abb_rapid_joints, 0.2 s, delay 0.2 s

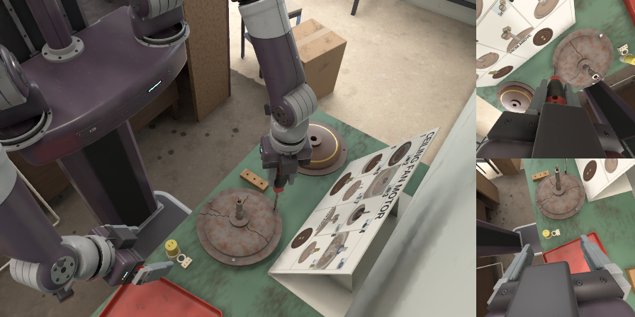R joints 22 14 59 88 51 45 -154, 369 -183 206, 4 58 -82, 100 -7 0, 94. L joints -10 33 32 84 0 32 -36, 470 117 201, 0 0 -100, -71 -70 0, 33. Torso joints 864. Base. Camera 676 -288 865, -38 47 -80, 78 63 0
T_ROB_R: MoveAbsJ [22.2,13.9,59.3,87.6,51.4,44.5,-153.7], vmax, fine, tool0;
T_ROB_R: g_MoveTo 94.0;
T_ROB_L: MoveAbsJ [-9.8,32.6,31.9,84.0,0.4,31.6,-35.7], vmax, fine, tool0;
T_ROB_L: g_MoveTo 33.2;
Set_torso [863.6];
Set_base [0.0,0.0,0.0];

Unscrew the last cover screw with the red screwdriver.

T_ROB_R: MoveAbsJ [22.2,13.9,59.3,87.5,51.3,44.5,-153.6], vmax, fine, tool0;
T_ROB_L: MoveAbsJ [-9.6,33.1,31.7,83.5,-0.1,31.5,0.3], vmax, fine, tool0;
T_ROB_L: g_MoveTo 23.4;
Set_base [-0.1,0.1,0.0];
